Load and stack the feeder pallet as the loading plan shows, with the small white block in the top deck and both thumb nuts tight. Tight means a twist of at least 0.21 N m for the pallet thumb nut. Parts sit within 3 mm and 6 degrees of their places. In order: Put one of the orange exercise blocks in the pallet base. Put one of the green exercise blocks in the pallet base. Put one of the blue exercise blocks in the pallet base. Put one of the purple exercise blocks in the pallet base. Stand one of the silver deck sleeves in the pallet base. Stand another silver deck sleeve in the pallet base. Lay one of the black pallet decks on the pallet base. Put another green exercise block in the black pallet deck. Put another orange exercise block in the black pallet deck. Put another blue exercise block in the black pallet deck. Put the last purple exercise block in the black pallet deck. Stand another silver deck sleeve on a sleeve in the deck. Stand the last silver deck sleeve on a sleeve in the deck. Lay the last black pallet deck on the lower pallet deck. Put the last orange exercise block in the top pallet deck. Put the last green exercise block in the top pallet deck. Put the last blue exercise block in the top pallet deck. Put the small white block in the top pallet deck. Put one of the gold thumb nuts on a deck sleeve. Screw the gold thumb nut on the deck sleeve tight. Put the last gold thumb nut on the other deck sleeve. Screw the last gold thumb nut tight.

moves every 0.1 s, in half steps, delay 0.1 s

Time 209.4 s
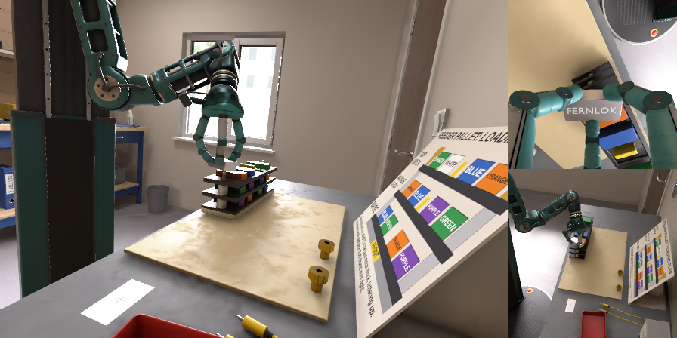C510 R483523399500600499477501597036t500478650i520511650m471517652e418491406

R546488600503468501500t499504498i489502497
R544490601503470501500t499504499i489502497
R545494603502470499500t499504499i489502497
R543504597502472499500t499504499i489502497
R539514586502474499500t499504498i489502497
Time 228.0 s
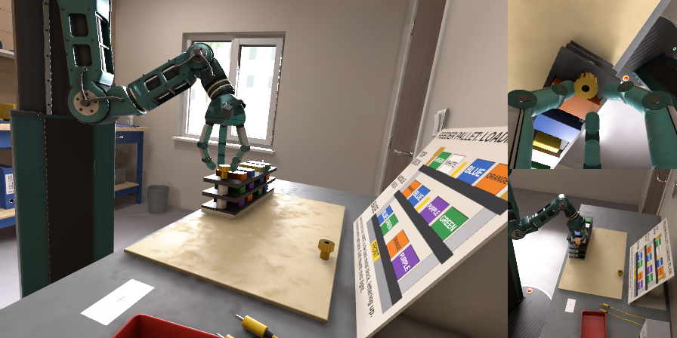C510 R483527404500600500406500535038t500470654i521512652m477513652e408500404

R482500473t500504498
R474500482t500505498
R486500478t500506498
R511500466t500507498
R526500478t500505499
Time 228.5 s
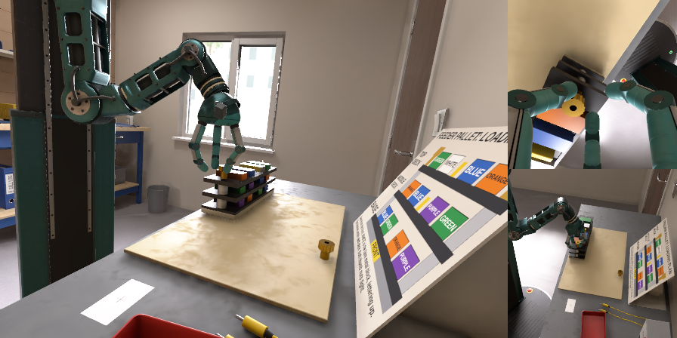C510 R481527397500600500407500535037t500473652i523513652m477513652e405500404

R525500504t500500501
R526500514t500498501
R533500509
R534500499
R529500486t500499500m505497499
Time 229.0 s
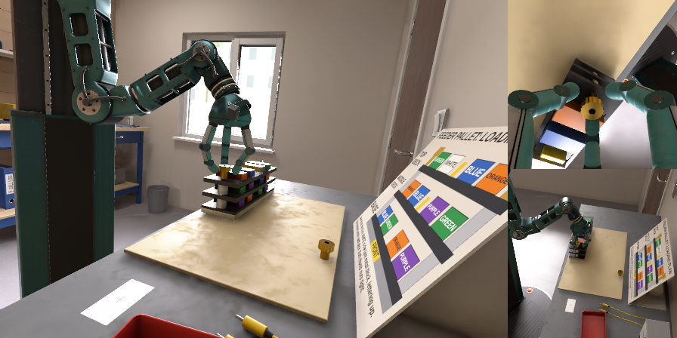C510 R487527397500600500406500535040t500473652i523513652m472516653e411500404

R523500500m507496499
R521500529
R506500534
R487500517m500500499
R476500515m498501500
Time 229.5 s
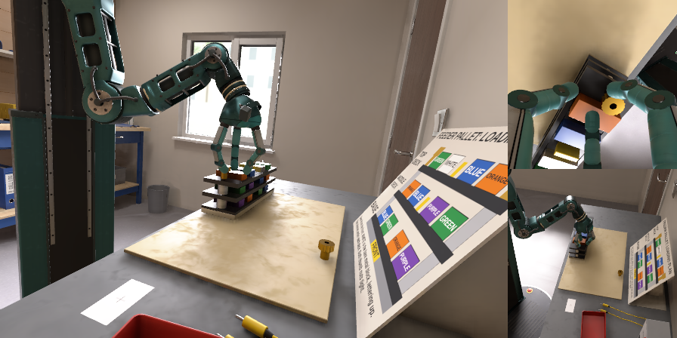C510 R492527400500600500406500535038t500473652i525515653m478512652e416499404

R474500522
R483500529
R497500533i495497498
R487500522i494496498
R465500504i492495498
